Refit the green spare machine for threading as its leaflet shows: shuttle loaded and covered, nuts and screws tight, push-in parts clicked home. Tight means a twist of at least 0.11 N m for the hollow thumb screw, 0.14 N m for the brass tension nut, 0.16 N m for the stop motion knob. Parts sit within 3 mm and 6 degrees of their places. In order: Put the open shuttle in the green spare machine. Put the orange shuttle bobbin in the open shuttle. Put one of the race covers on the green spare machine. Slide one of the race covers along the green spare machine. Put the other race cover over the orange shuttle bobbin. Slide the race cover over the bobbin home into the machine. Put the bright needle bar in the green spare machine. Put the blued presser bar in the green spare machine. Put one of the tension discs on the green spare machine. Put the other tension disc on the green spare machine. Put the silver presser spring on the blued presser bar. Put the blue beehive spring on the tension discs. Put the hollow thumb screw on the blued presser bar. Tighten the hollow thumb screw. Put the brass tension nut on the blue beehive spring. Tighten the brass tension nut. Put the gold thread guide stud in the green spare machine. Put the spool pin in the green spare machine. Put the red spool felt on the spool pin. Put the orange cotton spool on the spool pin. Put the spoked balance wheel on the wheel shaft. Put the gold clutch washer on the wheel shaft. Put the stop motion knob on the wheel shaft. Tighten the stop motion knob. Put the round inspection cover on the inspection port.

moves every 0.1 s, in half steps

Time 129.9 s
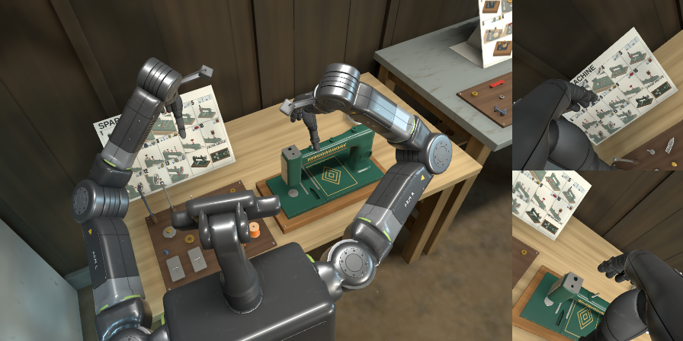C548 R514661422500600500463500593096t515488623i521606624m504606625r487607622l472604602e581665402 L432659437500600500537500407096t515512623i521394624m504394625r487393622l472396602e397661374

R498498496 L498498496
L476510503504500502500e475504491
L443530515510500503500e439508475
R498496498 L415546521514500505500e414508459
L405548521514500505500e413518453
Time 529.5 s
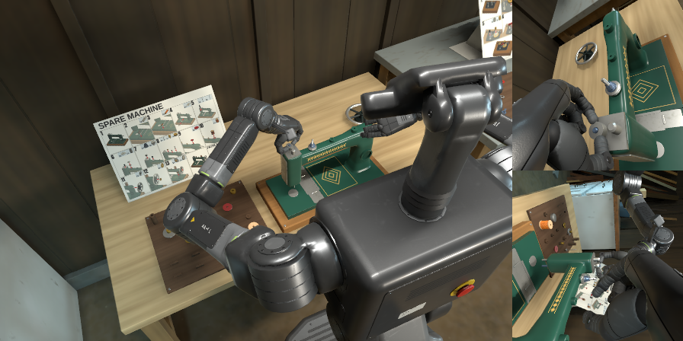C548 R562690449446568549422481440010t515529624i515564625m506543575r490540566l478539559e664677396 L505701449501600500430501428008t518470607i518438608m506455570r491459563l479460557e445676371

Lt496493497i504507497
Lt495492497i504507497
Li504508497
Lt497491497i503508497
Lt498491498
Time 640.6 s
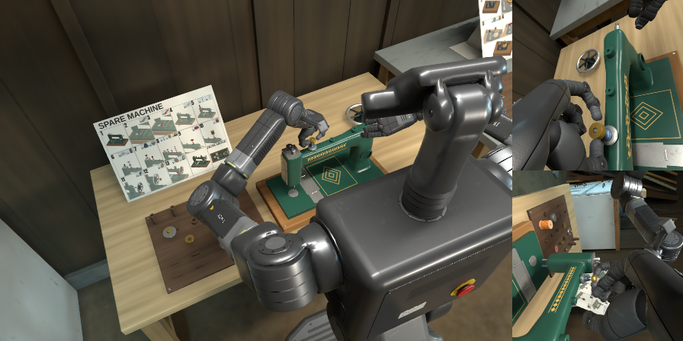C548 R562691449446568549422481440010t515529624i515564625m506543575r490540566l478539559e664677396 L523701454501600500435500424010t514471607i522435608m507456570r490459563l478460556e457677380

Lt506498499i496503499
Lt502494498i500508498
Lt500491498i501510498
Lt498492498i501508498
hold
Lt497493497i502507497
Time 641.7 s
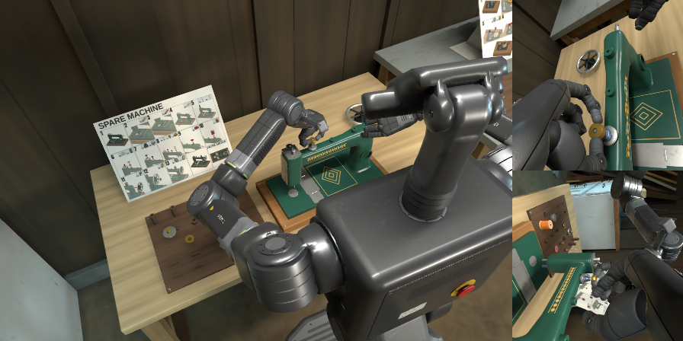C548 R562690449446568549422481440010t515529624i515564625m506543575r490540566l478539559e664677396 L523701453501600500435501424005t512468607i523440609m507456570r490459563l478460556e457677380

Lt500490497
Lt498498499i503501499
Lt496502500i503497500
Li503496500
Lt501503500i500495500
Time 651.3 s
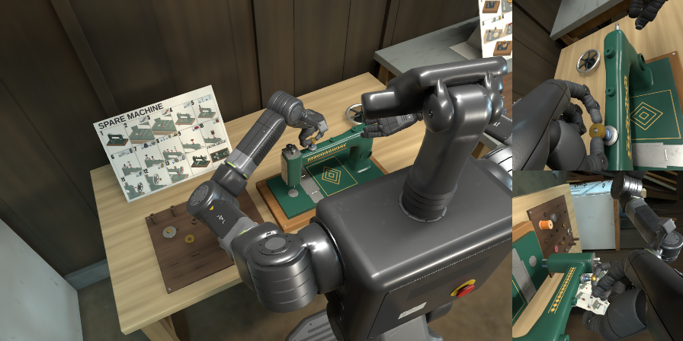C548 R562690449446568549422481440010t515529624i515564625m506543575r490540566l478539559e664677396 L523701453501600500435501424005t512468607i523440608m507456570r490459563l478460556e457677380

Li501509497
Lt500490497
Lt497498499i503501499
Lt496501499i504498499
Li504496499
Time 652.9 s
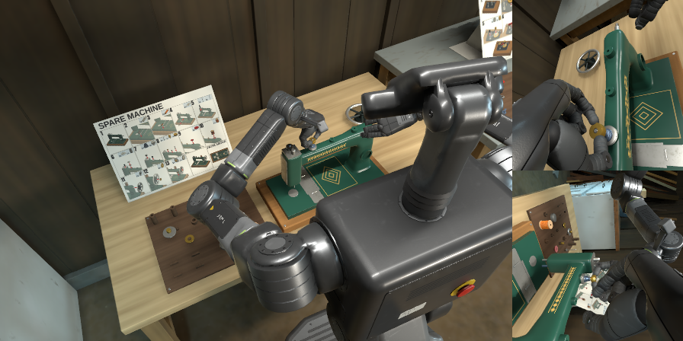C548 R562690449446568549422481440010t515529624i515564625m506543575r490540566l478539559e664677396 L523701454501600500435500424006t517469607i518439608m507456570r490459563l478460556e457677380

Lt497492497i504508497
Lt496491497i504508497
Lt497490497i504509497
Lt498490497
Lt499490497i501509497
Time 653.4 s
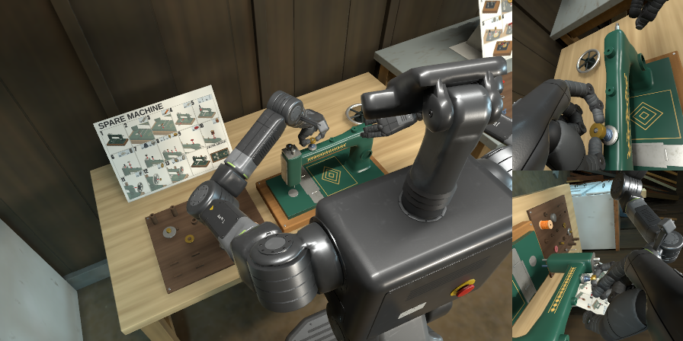C548 R562690449446568549422481440010t515529624i515564625m506543575r490540566l478539559e664677396 L523701454501600500435501424003t510467608i526441609m507456570r490459563l478460556e457677380

Lt497498499i502502499
Lt497500499i503499499
Lt496502499i503496499
Lt499502499i501496500
Lt504503500i496495501
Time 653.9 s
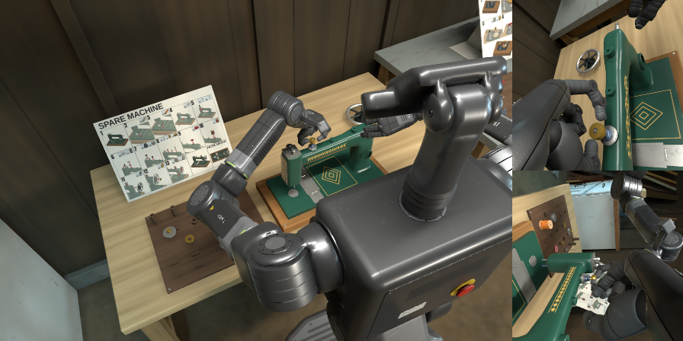C548 R562691449446568549422481440010t515529624i515564625m506543575r490540566l478539559e664677396 L523701454501600500435500424006t505468606i529439608m507456570r490459563l478460556e457677380

Lt510504500i491495500
Lt513503500i489496500
Lt509501500i492499500
Lt505497499i497504499
Lt501493498i500509498
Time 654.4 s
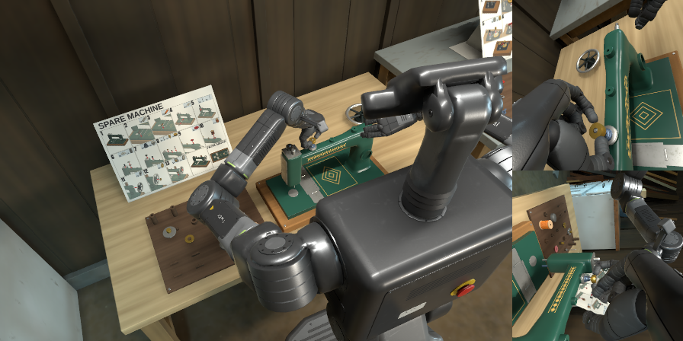C548 R562690449446568549422481440010t515529624i515564625m506543575r490540566l478539559e664677396 L523701454501600500435500424009t519470606i518437608m507456570r490459563l478460556e457677380

Lt500491498i501510498
Lt498492498i501508498
hold
Lt497492497i502507497
Lt497492497i503508497
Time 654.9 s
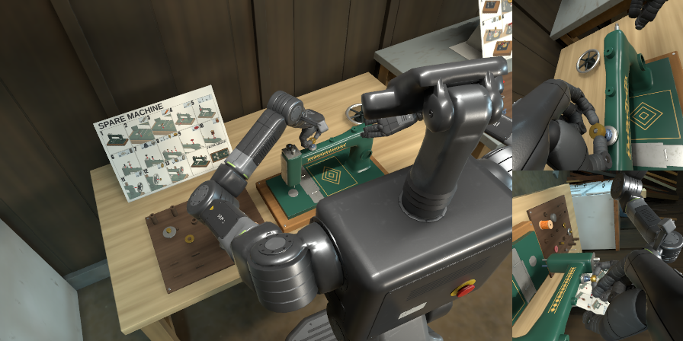C548 R562690449446568549422481440010t515529624i515564625m506543575r490540566l478539559e664677396 L523701453501600500435500424006t517469607i518439608m507456570r490459563l478460556e457677380

Lt496491497i504508497
Lt497491497i504508497
Lt498490497i503509497
Lt499490497
hold
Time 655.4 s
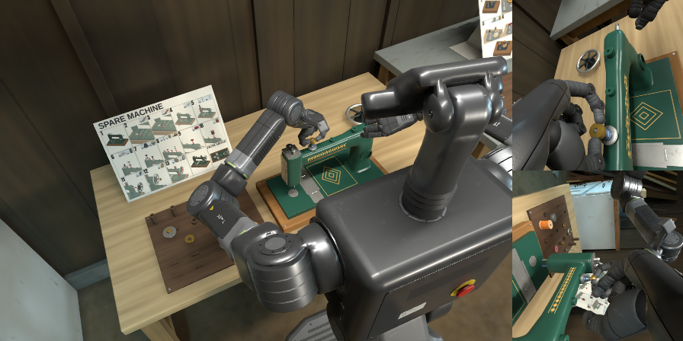C548 R562690449446568549422481440010t515529624i515564625m506543575r490540566l478539559e664677396 L523701453501600500435501424003t510467608i526442609m507456570r490459563l478460556e457677380

Lt497499499i502500499
Lt495502499i503497499
Lt496502499
Lt502503500i499495500
Lt508503500i493495500
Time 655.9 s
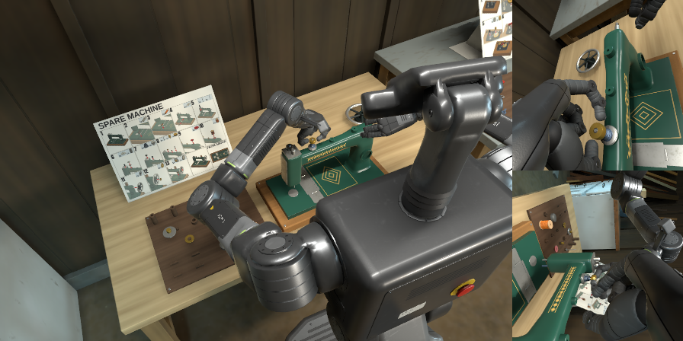C548 R562691449446568549422481440010t515529624i515564625m506543575r490540566l478539559e664677396 L523701454501600500435500424007t507469607i528438608m507456570r490459563l478460556e457677380

Lt512503500i489495500
Lt511502500i491498500
Lt507499500i495502500
Lt503495499i499507499
Lt500491498i501510498
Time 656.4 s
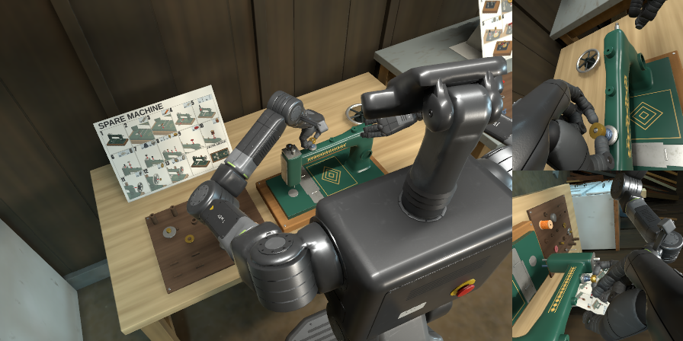C548 R562690449446568549422481440010t515529624i515564625m506543575r490540566l478539559e664677396 L523701454501600500435500424007t519470607i518438608m507456570r490459563l478460556e457677380

Lt498492498
Li501507497
Lt498493497i502507497
Lt497492497i503507497
Lt497492497i504508497
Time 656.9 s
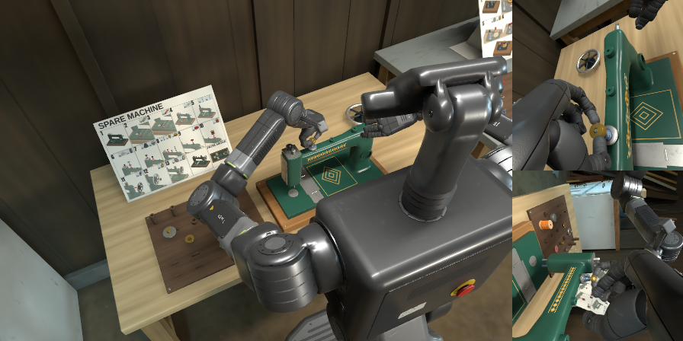C548 R562690449446568549422481440010t515529624i515564625m506543575r490540566l478539559e664677396 L523701454501600500435500424006t515469607i520439608m507456570r490459563l478460556e457677380

Lt496491497
L500500498t497490497i502509497
Lt498490497i501509497
Lt500490497i501509497
Lt498498499i503502499
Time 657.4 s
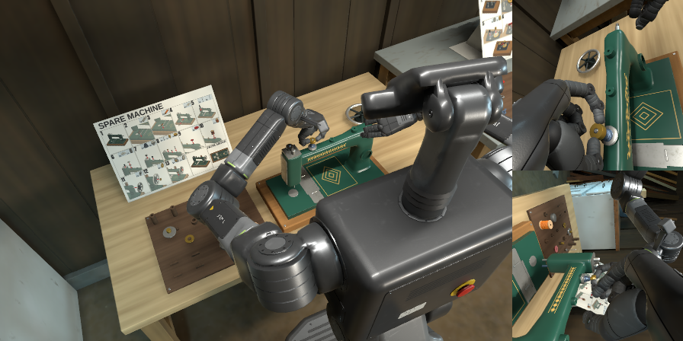C548 R562690449446568549422481440010t515529624i515564625m506543575r490540566l478539559e664677396 L523701454501600500435501424003t508467608i526442609m507456570r490459563l478460556e457677380

Lt497501499i504498499
Lt497502499i503496499
Lt500502500i501495500
Lt506503500i495495500
Lt511503500i490495500
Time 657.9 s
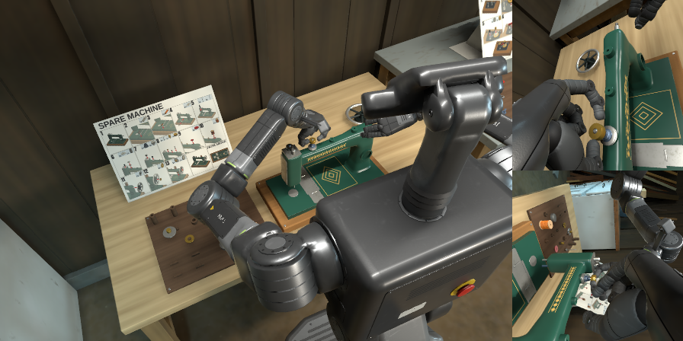C548 R562691449446568549422481440010t515529624i515564625m506543575r490540566l478539559e664677396 L523701454501600500435500424008t509470607i527436608m507456570r490459563l478460556e457677380

Lt512503500i489497500
Lt508500500i493500500
Lt504496499i498505499
Lt501492498i501509498
Lt500491498i501510498
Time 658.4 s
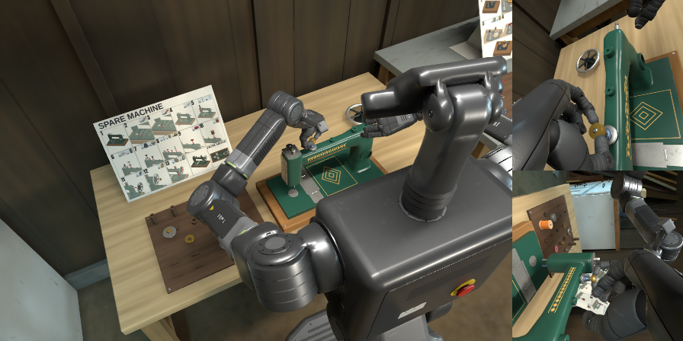C548 R562690449446568549422481440010t515529624i515564625m506543575r490540566l478539559e664677396 L523701454501600500435500424007t519469607i518439607m507456570r490459563l478460556e457677380

Lt498492498
Li501507497
L498500498t497492497i502507497
Lt497492496i504507496
Lt496491497i504508497
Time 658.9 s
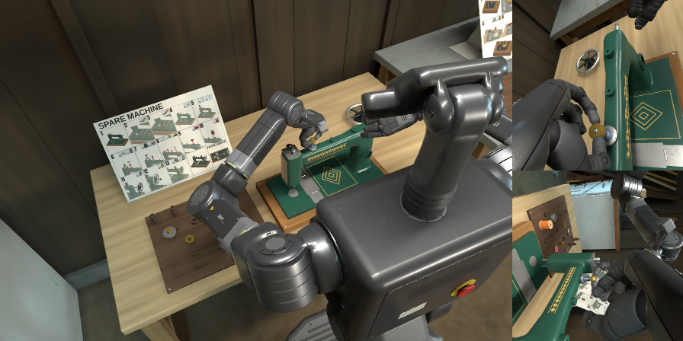C548 R562690449446568549422481440010t515529624i515564625m506543575r490540566l478539559e664677396 L523701453501600500435500424006t515469607i521439608m507456570r490459563l478460556e457677380

Lt496490497i503508497
Li502509497
Lt499490497
hold
Lt497500499i503499500
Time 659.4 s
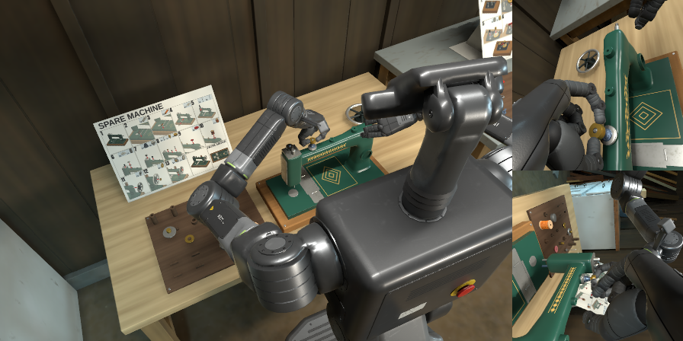C548 R562690449446568549422481440010t515529624i515564625m506543575r490540566l478539559e664677396 L523701453501600500435500424002t508466608i527443608m507456570r490459563l478460556e457677380

Lt496502499i504497500
Lt498502499i503496500
Lt503503500i498495500
Lt509503500i492495500
Lt512503500i488496500
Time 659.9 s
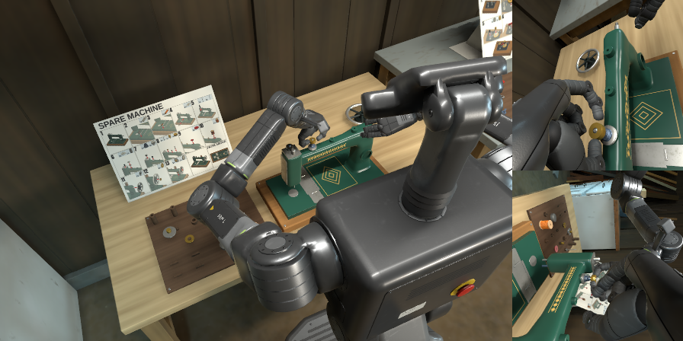C548 R562691449446568549422481440010t515529624i515564625m506543575r490540566l478539559e664677396 L523701454501600500435500424009t511470607i524436608m507456570r490459563l478460556e457677380

Lt510501500
Lt506498499i496503499
Lt502494498i500508498
Lt500491498i501510498
Lt498492498i501508498
hold
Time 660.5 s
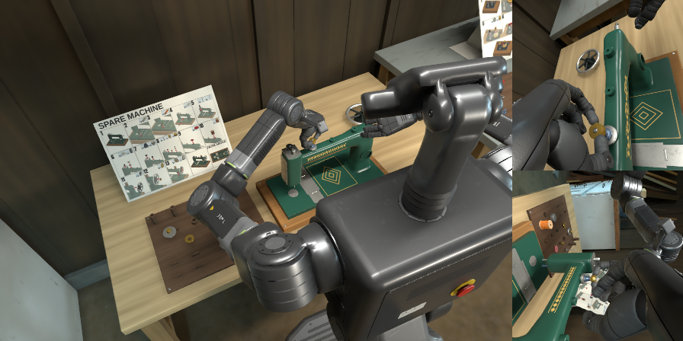C548 R562690449446568549422481440010t515529624i515564625m506543575r490540566l478539559e664677396 L523701454501600500435500424006t518469607i518439608m507456570r490459563l478460556e457677380

Lt497492497i502507497
Lt497492497i503508497
Lt497492497i504508497
Lt497491497
Lt498490497i503509497
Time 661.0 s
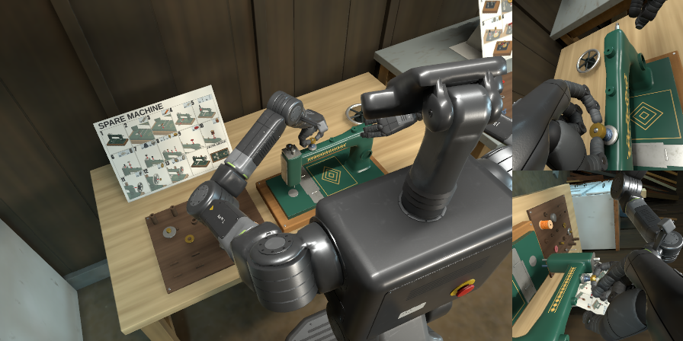C548 R562690449446568549422481440010t515529624i515564625m506543575r490540566l478539559e664677396 L523701454501600500435501424005t512468607i523440609m507456570r490459563l478460556e457677380

Lt498490497
Lt500490497
Lt497499499i502501499
Lt497502499i504498499
Li503497499
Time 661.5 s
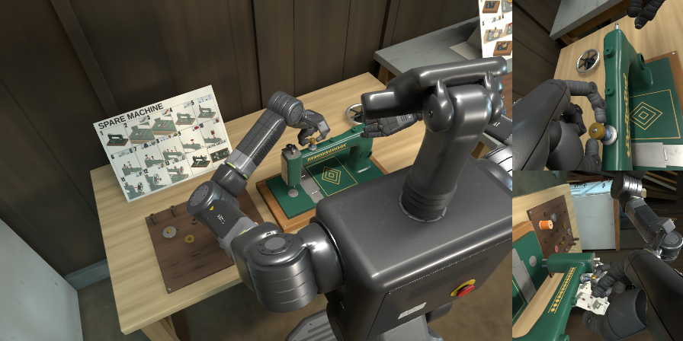C548 R562690449446568549422481440010t515529624i515564625m506543575r490540566l478539559e664677396 L523701453501600500435500424004t506467607i529441608m507456570r490459563l478460556e457677380

Lt501502500i500495500
Lt507503500i494495500
Lt511503500i489495500
Lt512503500i490497500
Lt507499500i494501500
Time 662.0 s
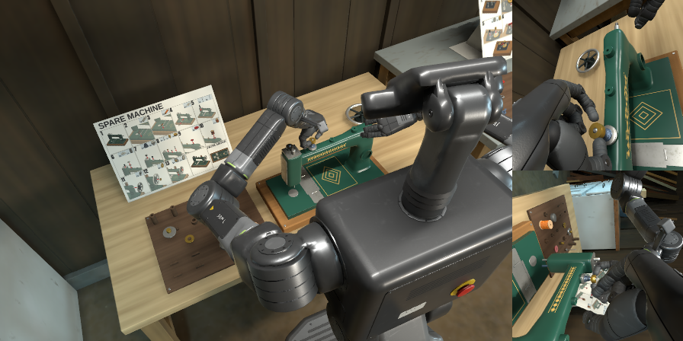C548 R562690449446568549422481440010t515529624i515564625m506543575r490540566l478539559e664677396 L523701454501600500435500424011t517472607i519434608m507456570r490459563l478460556e457677380

Lt503495499i498506499
Lt501492498i501510498
Lt499492498i502509498
hold
Lt498492497
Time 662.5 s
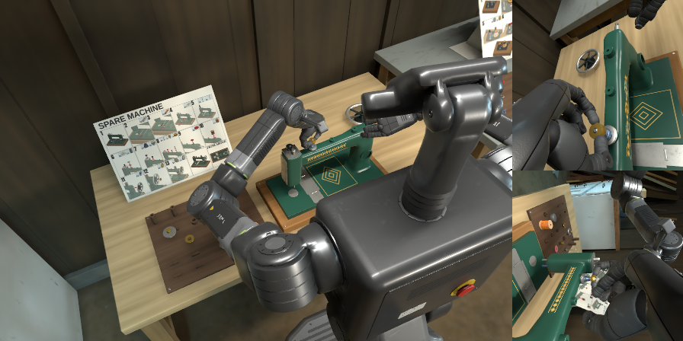C548 R562690449446568549422481440010t515529624i515564625m506543575r490540566l478539559e664677396 L523701454501600500435500424006t518469607i519439608m507456570r490459563l478460556e457677380

Lt497492497i502507497
Lt497492497i503508497
Lt496491497i503508497
Lt497491497i503508497
Lt498490497i502509497
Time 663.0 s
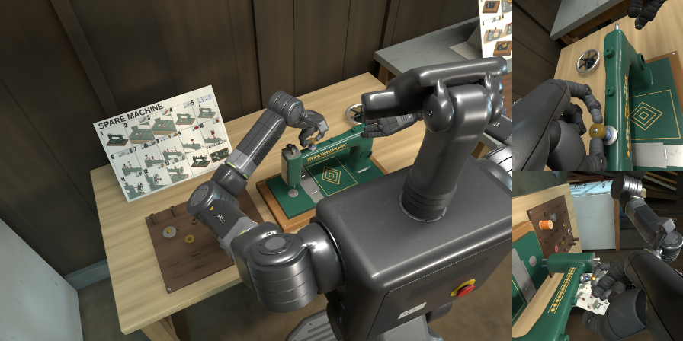C548 R562690449446568549422481440010t515529624i515564625m506543575r490540566l478539559e664677396 L523701453501600500435500424004t511468608i525441608m507456570r490459563l478460556e457677380

Lt499490497
Lt497498499i502501499
Lt497500499i503498499
Lt496502499i503496500
Lt499502499i501496500
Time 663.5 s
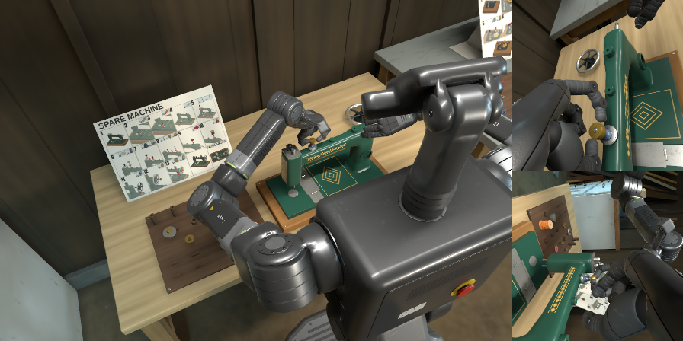C548 R562690449446568549422481440010t515529624i515564625m506543575r490540566l478539559e664677396 L523701454501600500435500424004t505467607i530440608m507456570r490459563l478460556e457678380

Lt504503500i496495500
Lt510503500i491495500
Lt513503500i489496500
Lt509501500i492499500
Lt505497499i497504499
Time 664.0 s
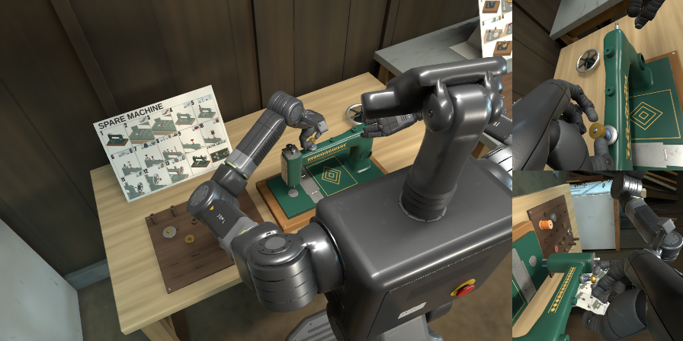C548 R562690449446568549422481440010t515529624i515564625m506543575r490540566l478539559e664677396 L523701454501600500435500424011t518471607i518435608m507456570r490459563l478460556e457677380

Lt501493498i500509498
Lt500491498i501510498
Lt498492498
hold
Lt497492497i502507497
Lt497492497i503508497
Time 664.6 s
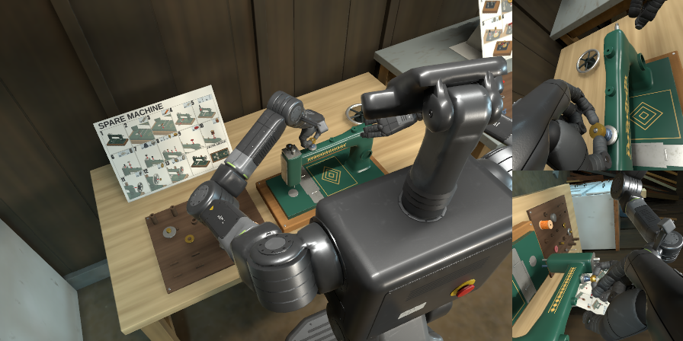C548 R562690449446568549422481440010t515529624i515564625m506543575r490540566l478539559e664677396 L523701454501600500435501424006t516469607i518439608m507456570r490459563l478460556e457677380

Lt497492497i504508497
Lt497491497i504509497
Lt498490497
Lt498490497i501509497
Lt500490497
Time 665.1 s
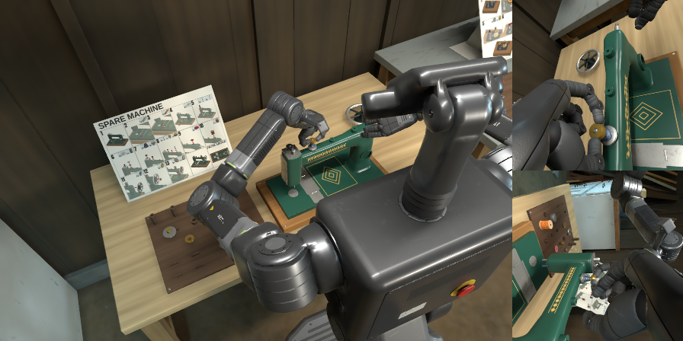C548 R562690449446568549422481440010t515529624i515564625m506543575r490540566l478539559e664677396 L523701453501600500435501424003t509467608i526442609m507456570r490459563l478460556e457677380

Lt497499499i503500499
Lt496502499i504497499
Lt497502499
Lt502503500i499495500
Lt508503500i493495500
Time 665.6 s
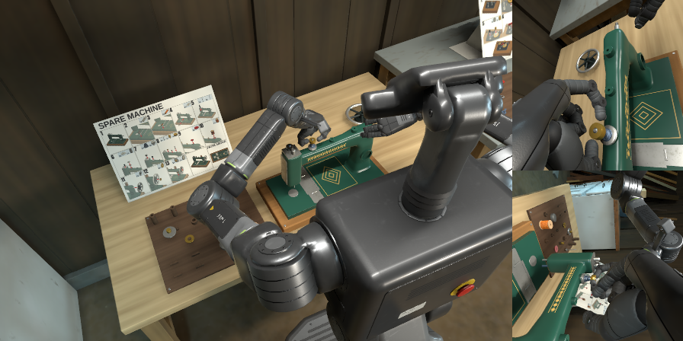C548 R562691449446568549422481440010t515529624i515564625m506543575r490540566l478539559e664677396 L523701454501600500435500424006t505468606i529439608m507456570r490459563l478460556e457678380

Lt513503500i489495500
Lt511502500i491498500
Lt507499500i495502500
Lt502495499i499507499
Lt500491498i501510498
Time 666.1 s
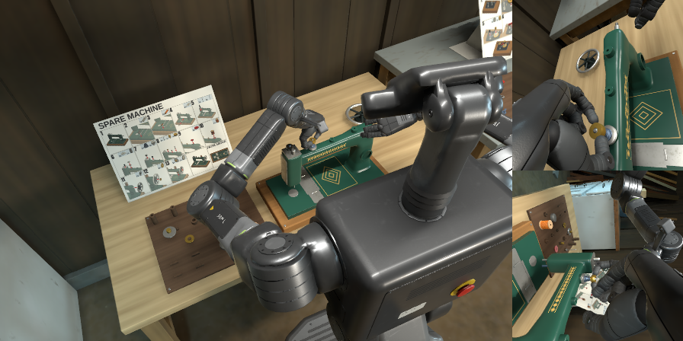C548 R562690449446568549422481440010t515529624i515564625m506543575r490540566l478539559e664677396 L523701454501600500435500424007t519470607i518438608m507456570r490459563l478460556e457677380

Lt498492498
hold
Lt498492497i502507497
Lt497492497
Lt496492497i503508497
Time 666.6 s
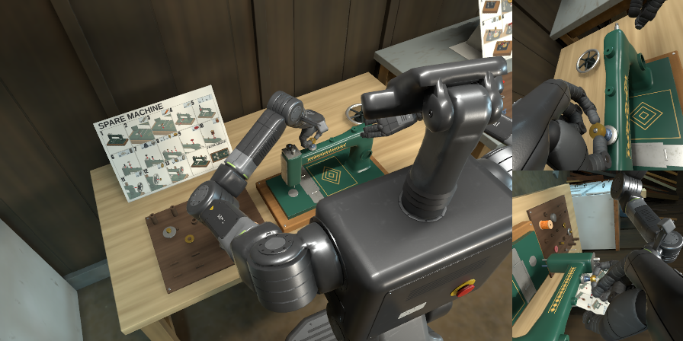C548 R562690449446568549422481440010t515529624i515564625m506543575r490540566l478539559e664677396 L523701453501600500435500424006t516469607i520439608m507456570r490459563l478460556e457677380

Lt496491497i503508497
Lt497490497i503509497
Lt498490497
Li500509496
Lt497498499i503502499
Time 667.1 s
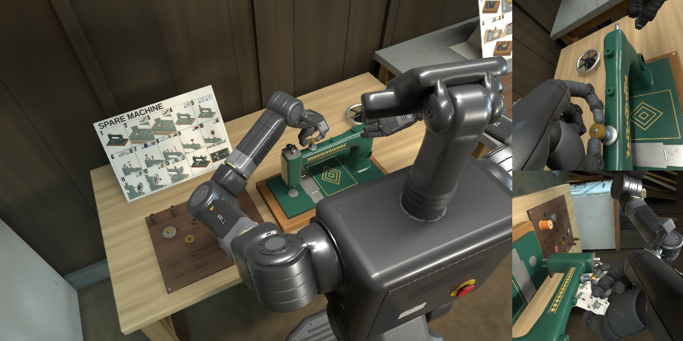C548 R562690449446568549422481440010t515529624i515564625m506543575r490540566l478539559e664677396 L523701453501600500435501424002t508467608i526442608m507456570r490459563l478460556e457677380

Lt496501499i504499499
Lt496502499i503497500
Lt500502499i501495500
Lt506503500i495494500
Lt511503500i490495500
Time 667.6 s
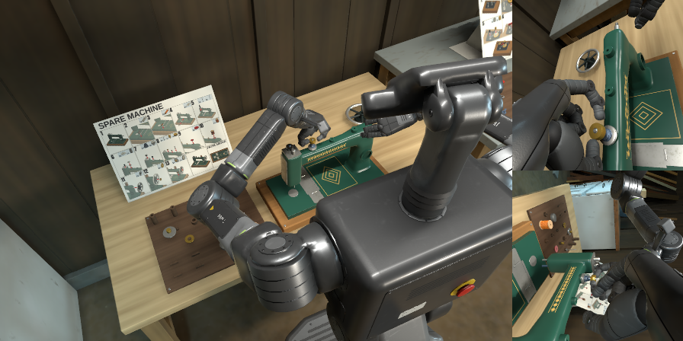C548 R562691449446568549422481440010t515529624i515564625m506543575r490540566l478539559e664677396 L523701454501600500435500424008t509469607i526436608m507456570r490459563l478460556e457677380

Lt512503500i489497500
Lt508500500i493501500
Lt504496499i498505499
Lt501492498i501509498
Lt500491498i501509498
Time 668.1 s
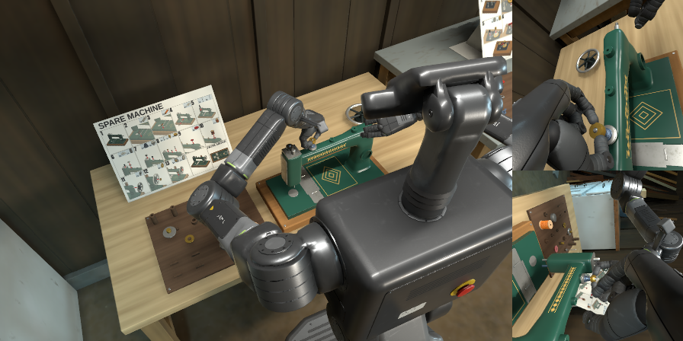C548 R562690449446568549422481440010t515529624i515564625m506543575r490540566l478539559e664677396 L523701454501600500435500424006t518469607i518439608m507456570r490459563l478460556e457677380

Lt498493498i501507498
hold
Lt497492497i502507497
Lt497492497i503508497
Lt496491497i504508497
Li504509497
Lt498490497
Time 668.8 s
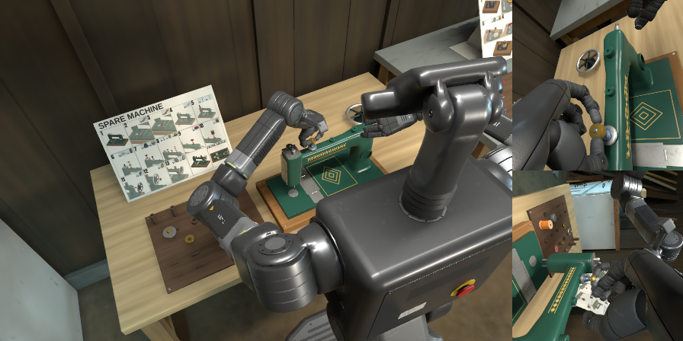C548 R562690449446568549422481440010t515529624i515564625m506543575r490540566l478539559e664677396 L523701453501600500435501424005t512468607i523440609m507456570r490459563l478460556e457677380

Lt499490497i501509497
Lt500490497
Lt496499499i503500499
Lt496502499i503496499
Lt498503499
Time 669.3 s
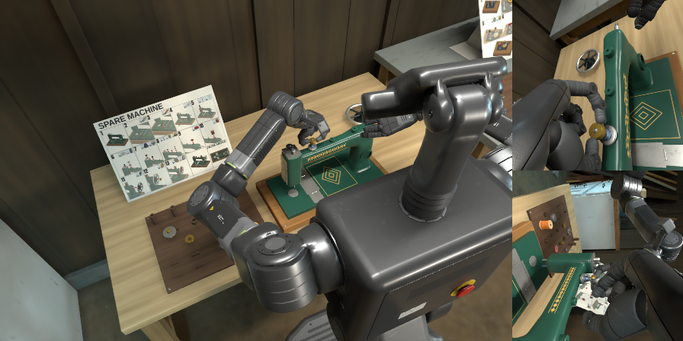C548 R562690449446568549422481440010t515529624i515564625m506543575r490540566l478539559e664677396 L523701453501600500435500424003t506467607i528442608m507456570r490459563l478460556e457677380

Lt504503500i498494500
Lt509503500i492495500
Lt513503500i489496500
Li491499500
Lt506498499i496503499
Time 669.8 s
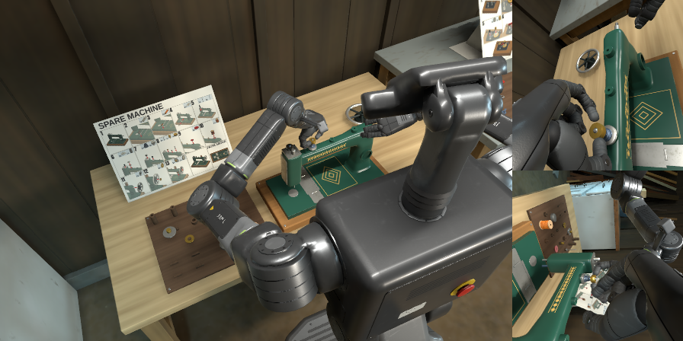C548 R562690449446568549422481440010t515529624i515564625m506543575r490540566l478539559e664677396 L523701454501600500435500424011t517471607i519435608m507456570r490459563l478460556e457677380

Lt502494499i500508499
Lt500491498i501510498
Lt498492498i501508498
hold
Lt498492497i502507497
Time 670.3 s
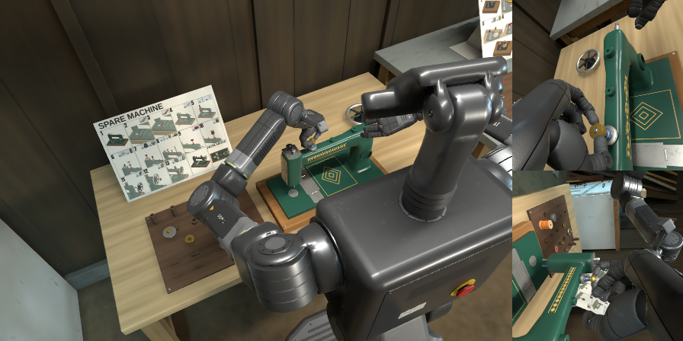C548 R562690449446568549422481440010t515529624i515564625m506543575r490540566l478539559e664677396 L523701454501600500435500424006t517469607i518439608m507456570r490459563l478460556e457677380

Lt497492497i503508497
Lt496492497i504508497
Lt496491497i504508497
Lt497490497i503509497
hold
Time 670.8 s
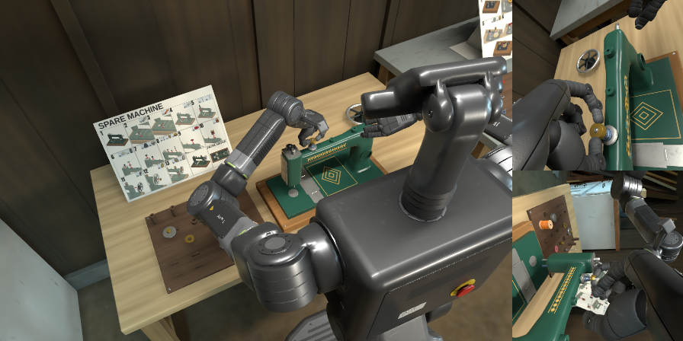C548 R562690449446568549422481440010t515529624i515564625m506543575r490540566l478539559e664677396 L523701454501600500435501424004t511468607i525441608m507456570r490459563l478460556e457677380

Lt500490497i499508497
Lt497499500i502501500
Lt496501499i503498499
Lt497502499i504497499
Lt501503500i500495500
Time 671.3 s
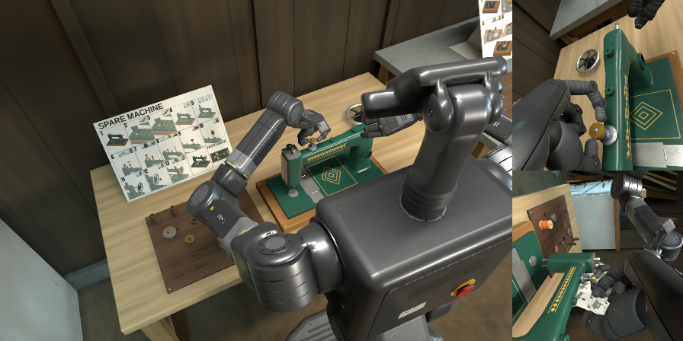C548 R562691449446568549422481440010t515529624i515564625m506543575r490540566l478539559e664677396 L523701454501600500435500424004t505468606i530440608m507456570r490459563l478460556e457677380

Lt507503500i494494500
Lt512504500i489495500
Lt512503500i490497500
Lt507499500i494501500
Lt503495499i499506499
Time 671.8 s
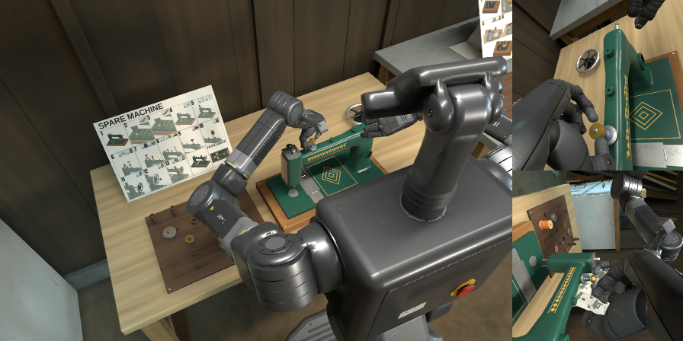C548 R562690449446568549422481440010t515529624i515564625m506543575r490540566l478539559e664677396 L523701454501600500435500424010t519471607i518435608m507456570r490459563l478460556e457677380

Lt501491498i501510498
Lt499492498i502509498
Lt498493498i501507498
Lt497493497i501507497
Lt497492497i502507497
